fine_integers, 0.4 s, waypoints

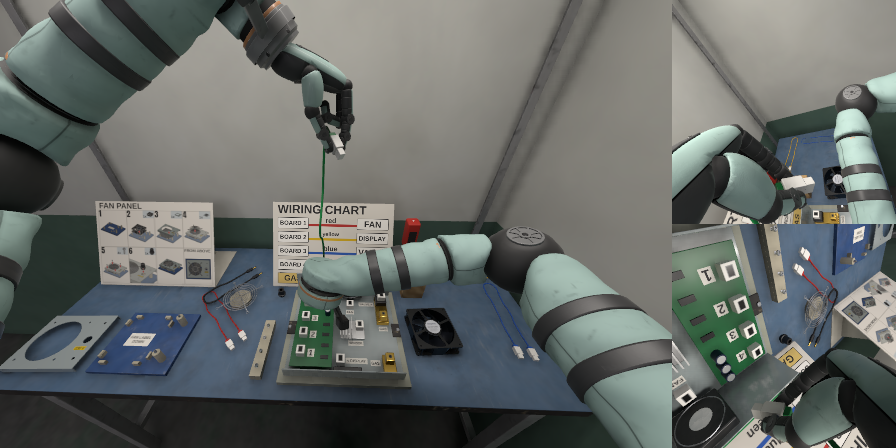R 503 37 194, 64 -46 -61, 22 88 -42, 0, tips 13 29 104, 14 47 105, 6 37 60. L 431 15 564, -24 -15 -96, -54 84 0, 0, tips 13 -31 104, 13 -49 105, 5 -37 53. Base. Camera 123 4 644, 82 3 -57, 3 -100 0
50325,3684,19367,597,23087,-6289,5,1259,2938,10428,1350,4745,10543,555,3660,5955,43111,1523,56358,8092,-27463,1178,0,1276,-3070,10445,1326,-4878,10531,546,-3747,5274,0,0,0

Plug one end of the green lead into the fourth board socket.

50323,3687,19366,597,23088,-6289,0,1559,5512,9243,1833,2229,9171,555,3663,5603,43110,1543,56365,8094,-27467,1177,0,1722,-5775,9140,1885,-2246,9155,537,-3744,5343,17,3,6
